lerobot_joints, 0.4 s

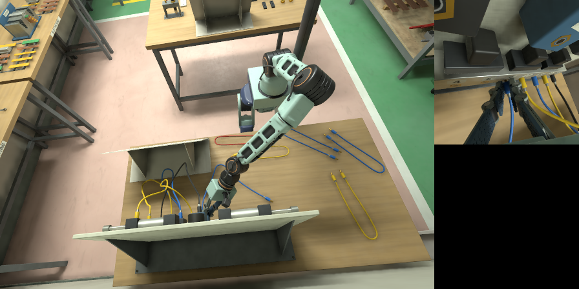R joints -6 55 -46 102 -43 -13 24, 609 -388 76, 49 -56 -67, 0 -77 64, 13. Torso joints 369. Base. Camera 740 -250 967, -46 -6 -89, 8 99 -11
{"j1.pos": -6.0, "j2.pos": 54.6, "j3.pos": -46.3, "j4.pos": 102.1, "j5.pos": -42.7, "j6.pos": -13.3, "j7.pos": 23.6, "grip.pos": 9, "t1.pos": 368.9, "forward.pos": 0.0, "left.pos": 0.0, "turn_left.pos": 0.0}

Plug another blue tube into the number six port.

{"j1.pos": -6.1, "j2.pos": 54.8, "j3.pos": -46.5, "j4.pos": 102.1, "j5.pos": -42.6, "j6.pos": -14.2, "j7.pos": 23.2, "grip.pos": 17, "t1.pos": 368.9, "forward.pos": 0.0, "left.pos": 0.0, "turn_left.pos": 0.0}
